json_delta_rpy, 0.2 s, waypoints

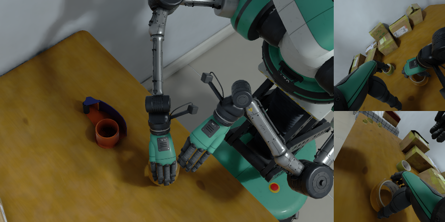R 574 -63 63, 0 0 -100, 50 87 0, 92, tips 15 -8 124, 21 99 125, 4 100 125, -13 96 122, -27 90 109. L 541 10 239, 0 0 -100, -100 0 0, 96, tips 15 12 123, 21 -106 124, 4 -106 125, -13 -107 122, -28 -104 102. Camera 1099 371 1459, -40 -35 -85, -74 66 8

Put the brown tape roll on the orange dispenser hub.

{"right": {"position": {"x": 1.1, "y": -4.5, "z": 21.2}, "grip": 0.80, "thumb": {"thumb_x": -1.2, "thumb_y": 45.2, "thumb_z": 1.0}, "index": {"index_x": -1.0, "index_y": -24.1, "index_z": 1.3}, "middle": {"middle_x": 0.5, "middle_y": -18.0, "middle_z": -0.9}, "ring": {"ring_x": 0.2, "ring_y": -5.7, "ring_z": 0.0}, "little": {"little_x": -0.3, "little_y": 1.6, "little_z": -1.0}}, "left": {"position": {"x": -0.1, "y": 0.0, "z": -0.2}}}
